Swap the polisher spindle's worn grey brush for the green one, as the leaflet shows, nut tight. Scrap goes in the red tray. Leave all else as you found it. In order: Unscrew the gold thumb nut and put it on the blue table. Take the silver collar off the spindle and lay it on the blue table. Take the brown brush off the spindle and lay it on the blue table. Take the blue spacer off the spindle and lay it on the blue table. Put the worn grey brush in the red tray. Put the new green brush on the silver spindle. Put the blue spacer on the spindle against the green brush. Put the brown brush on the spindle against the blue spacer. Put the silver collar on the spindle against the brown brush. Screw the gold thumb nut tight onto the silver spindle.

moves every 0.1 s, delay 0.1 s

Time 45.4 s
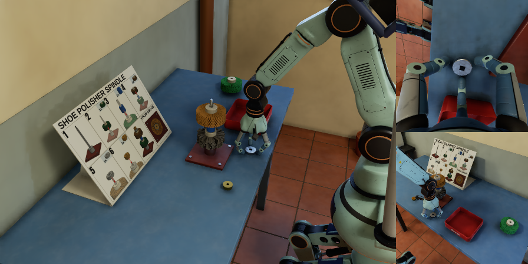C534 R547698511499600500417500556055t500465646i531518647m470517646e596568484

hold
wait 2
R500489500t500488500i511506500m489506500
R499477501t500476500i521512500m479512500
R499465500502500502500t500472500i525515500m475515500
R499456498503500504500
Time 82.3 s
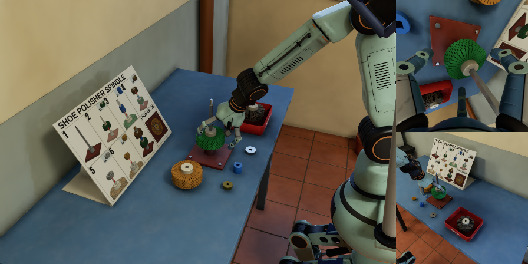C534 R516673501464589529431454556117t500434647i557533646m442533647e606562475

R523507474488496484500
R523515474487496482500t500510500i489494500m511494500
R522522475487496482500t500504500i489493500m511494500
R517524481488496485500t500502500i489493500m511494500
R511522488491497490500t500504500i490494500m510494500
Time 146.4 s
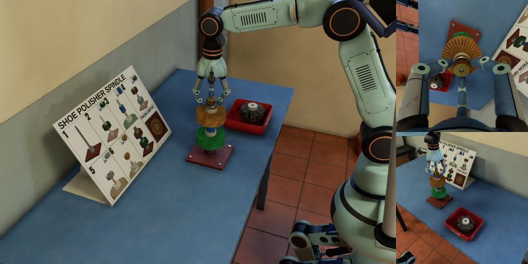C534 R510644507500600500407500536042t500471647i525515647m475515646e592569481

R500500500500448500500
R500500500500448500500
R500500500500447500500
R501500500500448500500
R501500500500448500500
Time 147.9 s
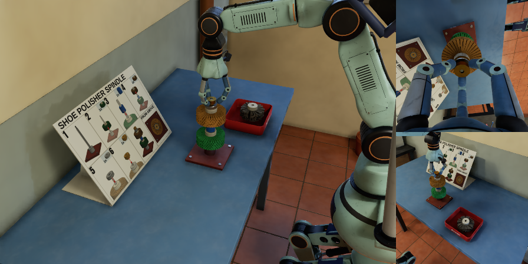C534 R510644507501600500542500409029t500479647i519511647m479512647e592569481

R500500500500499500500t500506497i493496496m506496497
R500500500500498500500t500515492i482489489m517490490
R499501500500502500500t500524487i473484481m527484482
R499500500501520500500t500525486i471483479m528483481
R500499500501539500500t500524487i472482480
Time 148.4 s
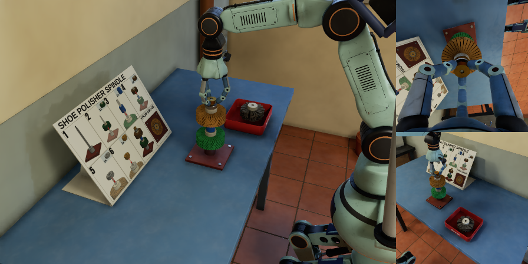C534 R510644507501600500538500408024t500481646i517511646m482512646e592569481

R500499499500548501500
R499499500500550501500
R499499500500550500500m525482482
R499499500500550500500
R499499500500550500500
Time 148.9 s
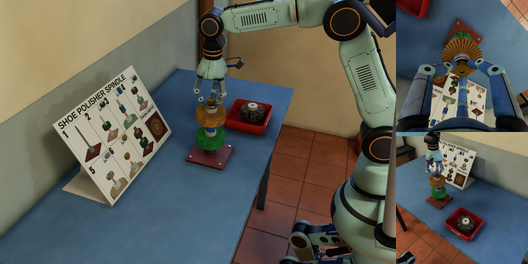C534 R510644506501600500451500413024t500481646i517510646m483512645e592569481

R499499501500549500500
R499499501500550500500
R499499501500549501500
R499500501500549501500
R499500501500550500500
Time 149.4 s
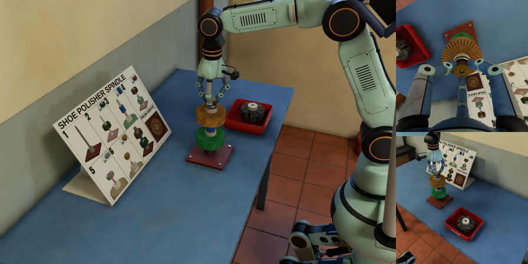C534 R510644506500600500401500488024t500481646i518510646m483512645e592569481

R499500501500550500500i471484480m524481483
R500500501500550500500
R500500501500550501500
R500500501500550500500
R500499501500550500500
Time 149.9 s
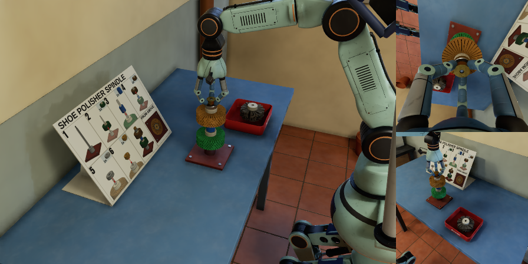C534 R510644506500600499431500573024t500481646i517510646m483511645e592569481

R500499501501550500500
R500500501501550500500
R500500501500547500500
R500499501500529500500
R500500501500510500500m524480482
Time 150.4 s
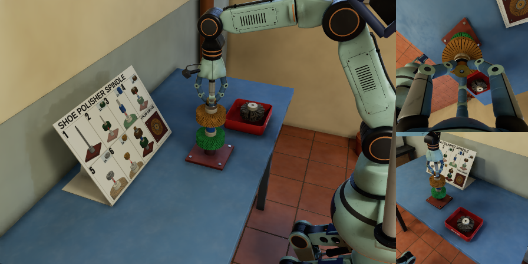C534 R510644507500600500512500599024t500481646i517509646m483512645e592569481

hold
hold
R500499500500513500500
R501499500500526500500
R501499500501531500500m523479482
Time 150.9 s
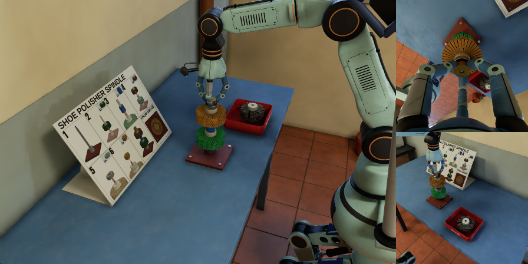C534 R510644507500600500529500596024t500481646i518509646m483512645e592569481

R500499500501532500500
R500499501500531500500m521477483
R500499501500529500500
R500499501500519500500i469487480m520476483
hold
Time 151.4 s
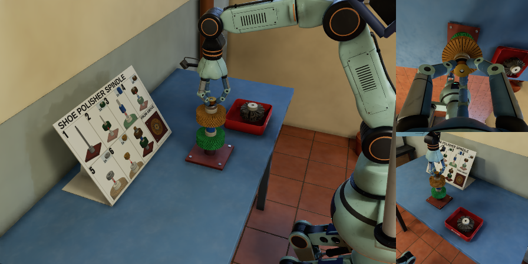C534 R510644506500600500574500567024t500480646i519507646m485513645e592569481

Rt501525486i468489480m518475483
hold
Rt501519490i476490486m517482487
Rt500507497i491497496m505493497
Rt500499500i501500500m499500500
Rt500497500i502502500m497501500
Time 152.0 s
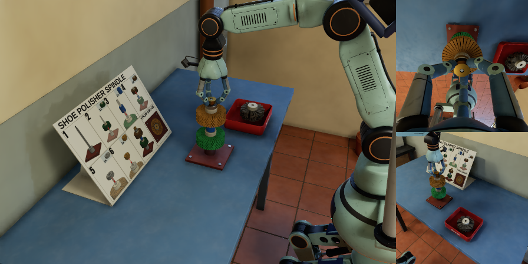C534 R510644506500600500576500565027t500478647i521507646m485514646e592569481

Rt500496500i503503500m495502500
Rt500490499i508507500m489503500
Rt500491499i506507500m489502500
Rt500495500m494500501
R500499499t500495500i505505500m494501501
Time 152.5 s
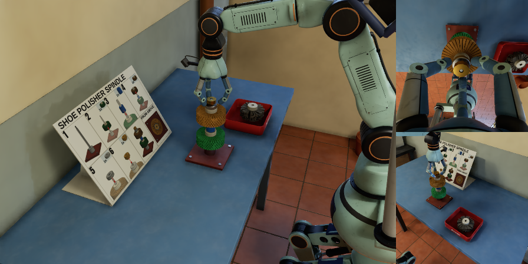C534 R510644507500600500576500565047t500468646i527514646m473517646e592569481

R500490499t500484500i514509500m486507500
R501480500501500501500t500480500i518511500m482510500
R505469498503500508500
R511462495505500515500
R519464493506500519500
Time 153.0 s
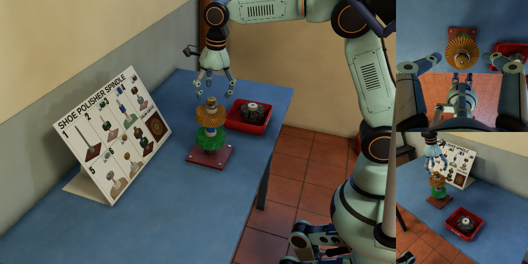C534 R512632506488599504576506565088t500448646i545526646m455526646e602564478

R524470493507500521500
R529476492507500521500
R533481490507500521500
R535484488507500521500
R536486488506500520500
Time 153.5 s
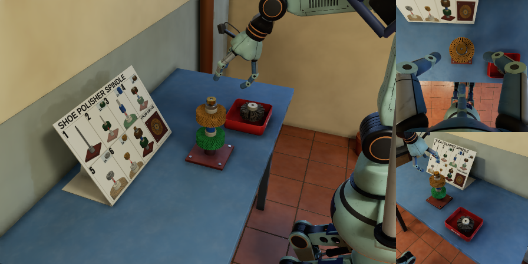C534 R527618501450585517569527567090t500447646i546526646m454526646e641558466

R530490490505500515500
R522493492503500510500
R511497496501500504500
hold
hold
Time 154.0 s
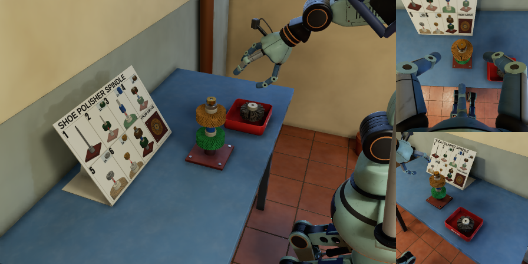C534 R536615498437575521564534569090t500447646i546526646m454526646e659561461

hold
hold
hold
hold
hold
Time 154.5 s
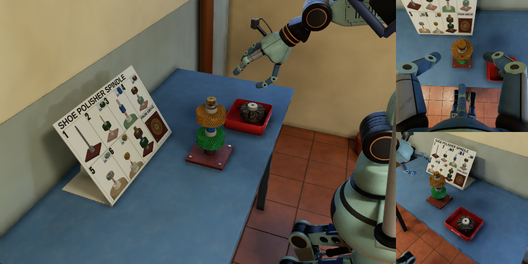C534 R536615498437575521564534569090t500447646i546526646m454526646e659561461

hold
hold
hold
hold
hold
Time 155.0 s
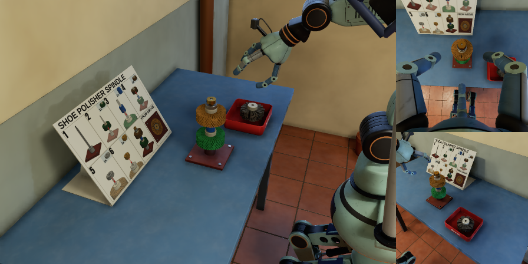C534 R536615498437575521564534569090t500447646i546526646m454526646e659561461

done
